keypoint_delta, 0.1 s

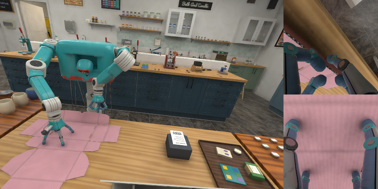R -430 574 573, 0 100 0, -70 0 72, 126, tips 0 -73 123, 73 0 123, 0 74 123, -73 0 123. L -271 523 789, 1 97 -24, -4 24 97, 6, tips 0 0 124, 19 0 91, 0 -19 91, -19 0 91. Base. Camera 1387, 4 41 91, 100 -9 0

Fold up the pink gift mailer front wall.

R499505500500499501500499501t500500500i500500499m500499500r500500500 L500500499500502505500500497t500500499i500500500m500500500r500500500 B500500500
